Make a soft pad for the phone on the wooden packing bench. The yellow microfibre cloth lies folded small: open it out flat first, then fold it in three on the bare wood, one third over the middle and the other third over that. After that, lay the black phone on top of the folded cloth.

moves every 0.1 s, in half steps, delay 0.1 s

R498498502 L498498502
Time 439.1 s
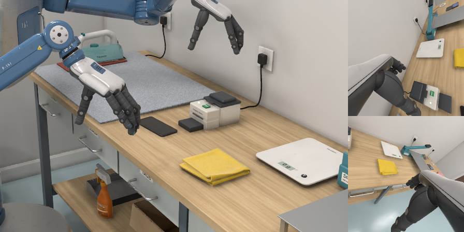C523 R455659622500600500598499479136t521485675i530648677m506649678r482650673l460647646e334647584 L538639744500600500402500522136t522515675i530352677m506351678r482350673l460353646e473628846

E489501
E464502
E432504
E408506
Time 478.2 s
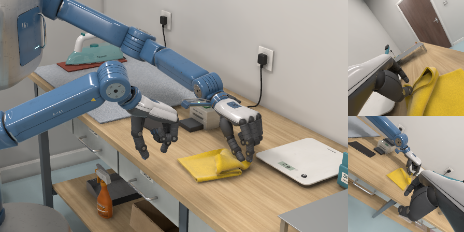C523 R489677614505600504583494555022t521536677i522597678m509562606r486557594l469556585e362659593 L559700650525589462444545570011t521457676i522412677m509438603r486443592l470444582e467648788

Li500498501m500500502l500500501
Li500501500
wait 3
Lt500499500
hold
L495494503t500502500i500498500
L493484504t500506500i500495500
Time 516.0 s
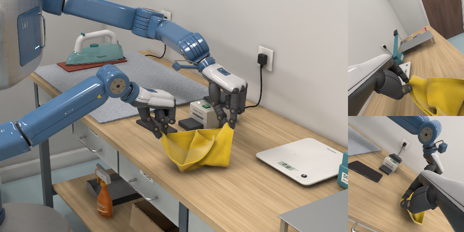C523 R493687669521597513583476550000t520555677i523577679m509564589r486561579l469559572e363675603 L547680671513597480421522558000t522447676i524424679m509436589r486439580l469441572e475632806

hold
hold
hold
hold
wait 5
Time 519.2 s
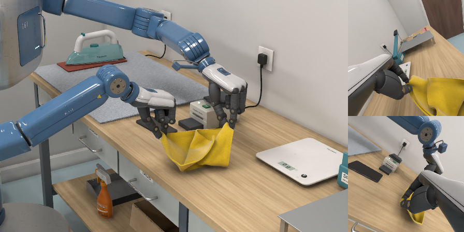C523 R493687669521597513583476550000t520555677i523577679m509564589r486561579l469559572e363675603 L547680671513597480421522558000t522447676i524425679m509436589r486439580l469441572e475632806

hold
hold
hold
hold
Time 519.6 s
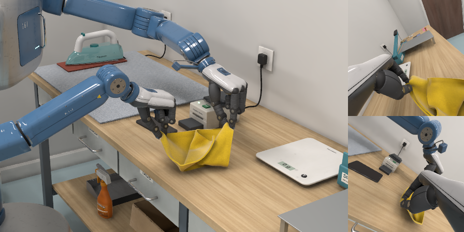C523 R493687669521597513583476550000t520555677i523577679m509564589r486561579l469559572e363675603 L547680671513597480421522558000t522447676i524425679m509436589r486439580l469441572e475632806

hold
hold
hold
hold
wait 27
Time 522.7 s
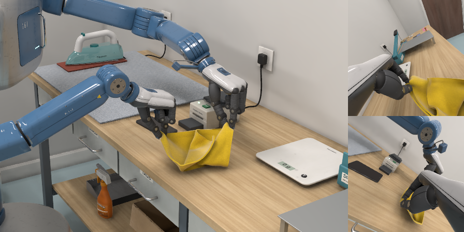C523 R493687669521597513583476550000t520555677i523577679m509564589r486561579l469559572e363675603 L547680671513597480421522558000t522447676i524425679m509436589r486439580l469441572e475632806

hold
hold
hold
hold
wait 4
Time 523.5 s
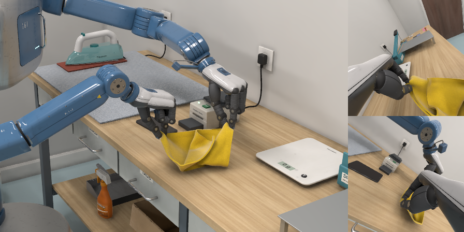C523 R493687669521597513583476550000t520555677i523577679m509564589r486561579l469559572e363675603 L547680671513597480421522558000t522447676i524425679m509436589r486439580l469441572e475632806

hold
hold
hold
hold
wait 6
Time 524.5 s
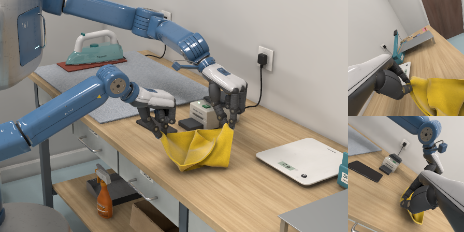C523 R493687669521597513583476550000t520555677i523577679m509564589r486561579l469559572e363675603 L547680671513597480421522558000t522447676i524425679m509436589r486439580l469441572e475632806

hold
hold
hold
hold
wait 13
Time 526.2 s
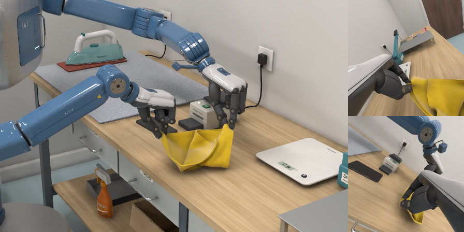C523 R493687669521597513583476550000t520555677i523577679m509564589r486561579l469559572e363675603 L547680671513597480421522557000t522447676i524425679m509436589r486439580l469441572e475632806

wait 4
R500494500 L498494501497500499500
R504480491495500499500 L500482500495498499500
R509462481492500498500 L506466499493496500500
R513436467486500496500 L510444497489492497500e504484491
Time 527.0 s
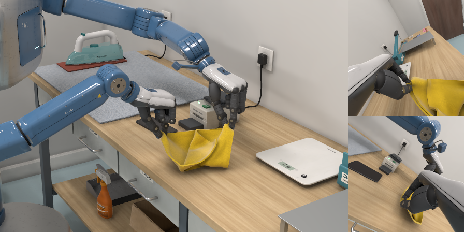C523 R493686668521597512583476551000t520555677i523577679m509564589r486561579l469559572e363674602 L547679670514597479421524557000t522447676i524425679m509436589r486439580l469441572e475633807

R518420455482500497500 L514430492486490496500
R521410448479502496500 L514422492485490495500
R523410449479502496500 L516422491484490496500
R523412449479502496500 L517424490484490496500
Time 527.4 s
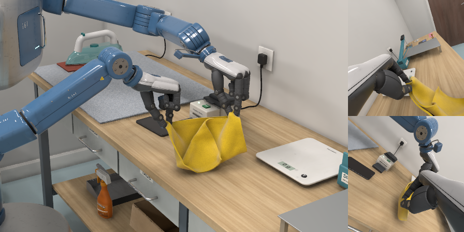C523 R497672659523597501583480553000t520555677i523577679m509564589r486561579l469559572e370666599 L550667668517594472418530550000t522447676i524425679m509436589r486439580l469441572e476629807

R525412448481502495500 L518428487484490496500e501486481
R526416445479500496500 L520430483484490496500e500482477
R529422443478500494500 L523434480483490494500
R530430445478502494500 L525440479481488495500
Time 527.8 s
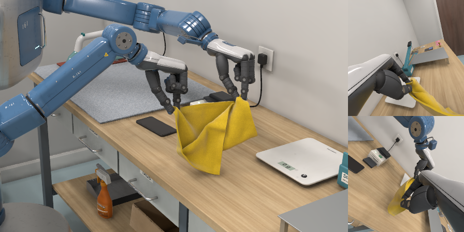C523 R502655647526596488583485554000t520555677i523577679m509564589r486561579l469559572e377655596 L555652665521590463416537540000t522447676i524425679m509436589r486439580l469441572e476626805

R531440447475502494500 L524446477481488495500
R533446446475502494500 L525450471481488495500
R535452445475502494500 L526452469480488493500
R538452443475502494500 L526456466480486493500
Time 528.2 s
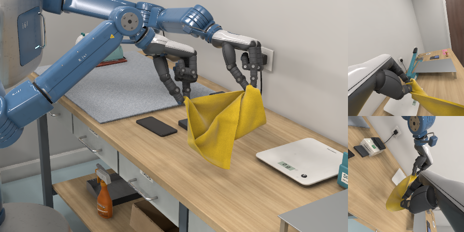C523 R509642634529592472583491556000t520555677i523577679m509564589r486561579l469559572e384647596 L561641659527584453414543529000t522447676i524425679m509436589r486439580l469441572e475625799

R538454443475502494500 L529458467480486493500
R538454445475502494500 L530460464480486493500e486494441
R536456446477502493500 L529462467480488493500e484498442
R529464455480500493500 L523466472484490493500e486494445
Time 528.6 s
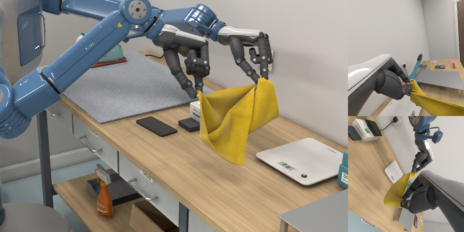C523 R518633621531585458583497555000t520555677i523577679m509564589r486561579l469559572e390640596 L567633650533577445414548515000t522447676i524425679m509436589r486439580l469441572e473625790

R520474467485500495500 L515476482488490495500e489490458
R509484483491500496500 L507484491492494495500e494490474
R502492496
hold
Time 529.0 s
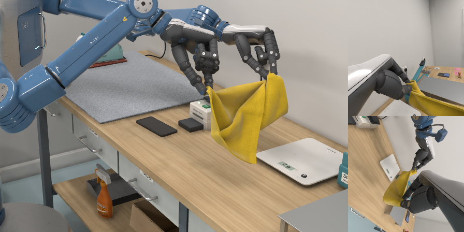C523 R523628613533580450583500555000t520555677i523577679m509564589r486561579l469559572e392636596 L571628645538571441414551507000t522447676i524425679m509436589r486439580l469441572e472623783

L499496505
hold
hold
hold
